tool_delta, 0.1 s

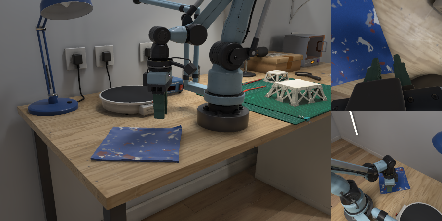R -13 276 806, 2 100 1, 19 -2 98, 28. Camera 1084, 0 32 95, 100 0 0

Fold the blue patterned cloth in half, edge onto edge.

R514499501502502484500
